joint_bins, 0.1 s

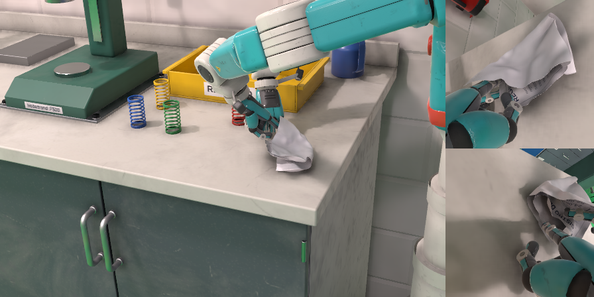R joints 59 11 -74 49 87 -73 -92, 351 -25 847, 9 -14 -99, -52 84 -17, 0, tips 21 55 58, 17 98 60, 3 27 42, -7 24 39, -14 25 36. L joints 76 23 -101 60 113 -70 -103, 351 79 878, 12 13 -98, 66 73 18, 0, tips 21 -55 58, 18 -95 64, 3 -26 42, -6 -25 39, -14 -25 36. Torso joints 428. Camera 6 912 1324, 39 -80 -45, -91 -42 -4

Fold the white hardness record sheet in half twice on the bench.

128 127 128 125 128 128 126 0 128 128 128 128 128 128 128 128 128 128 128 128 128 128 128 128 129 125 130 129 131 128 0 128 128 128 128 128 128 128 128 128 128 128 128 128 128 128 128
